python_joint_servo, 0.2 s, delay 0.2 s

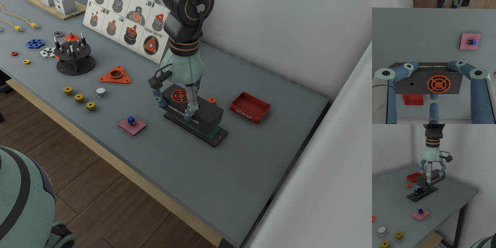R joints 16 24 115 2 36 -85, 427 -119 123, 1 0 -100, 39 92 1, 73, tips 0 -44 146, 37 19 146, -41 24 147. Torso joints 321. Base. Camera 65 -444 565, 53 44 -73, 69 -72 7
arm.servo_j([0.274, 0.427, 2.015, 0.042, 0.621, -1.478])
arm.gripper.move(0.073)
arm.move_thumb(0.000, -0.044, 0.146)
arm.move_index(0.037, 0.019, 0.146)
arm.move_middle(-0.041, 0.024, 0.147)
torso.move(0.321)
base.move(0.000, 0.000, 0.000)

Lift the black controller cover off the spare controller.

arm.servo_j([0.348, 0.443, 2.179, 0.058, 0.450, -1.570])
arm.gripper.move(0.058)
arm.move_thumb(0.000, -0.040, 0.146)
arm.move_index(0.031, 0.019, 0.146)
arm.move_middle(-0.032, 0.018, 0.146)
